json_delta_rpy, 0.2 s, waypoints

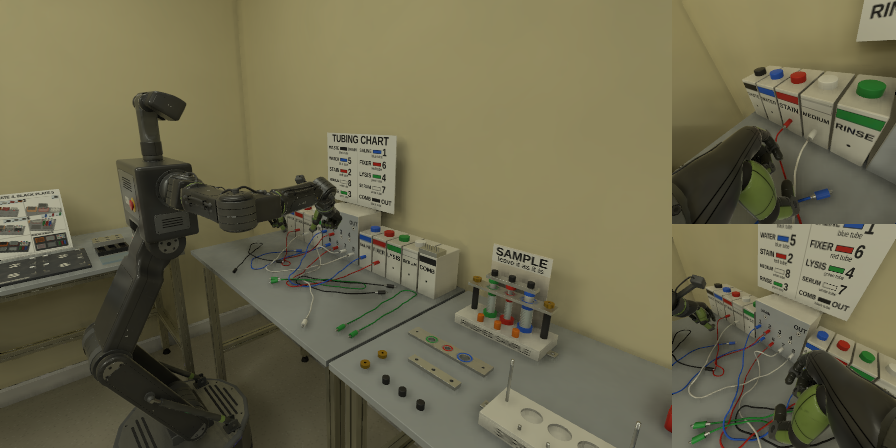R 426 -382 1065, -11 43 -89, 97 26 0, 17, tips 17 24 106, 17 69 108, 6 43 74, -10 40 66, -21 39 60. L 545 5 948, 35 -24 -90, -57 -82 0, 17, tips 17 -25 106, 17 -69 108, 6 -43 74, -10 -41 66, -21 -39 60. Base. Camera -313 -1346 1445, 62 73 -28, 76 -65 -1

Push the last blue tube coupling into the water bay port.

{"right": {"position": {"x": -2.3, "y": 4.4, "z": 2.6}, "rotation": {"roll": -0.3, "pitch": -0.2, "yaw": 0.1}, "thumb": {"thumb_x": -0.3, "thumb_y": -0.6, "thumb_z": 0.1}, "index": {"index_x": -0.3, "index_y": -0.1, "index_z": 0.0}, "middle": {"middle_x": 0.0, "middle_y": -0.1, "middle_z": -0.6}, "ring": {"ring_x": -0.1, "ring_y": 0.3, "ring_z": -0.3}, "little": {"little_x": -0.2, "little_y": 0.0, "little_z": -0.3}}, "left": {"position": {"x": -1.9, "y": 4.3, "z": 1.0}, "rotation": {"roll": -0.1, "pitch": 0.0, "yaw": 0.1}, "grip": 0.18, "thumb": {"thumb_x": 0.0, "thumb_y": 0.5, "thumb_z": 0.4}, "middle": {"middle_x": -0.2, "middle_y": 0.2, "middle_z": -0.1}, "ring": {"ring_x": 0.0, "ring_y": -0.1, "ring_z": 0.0}, "little": {"little_x": 0.2, "little_y": 0.1, "little_z": 0.5}}, "base": {"forward": 7.6, "left": -17.2, "turn_left": -2.0}}
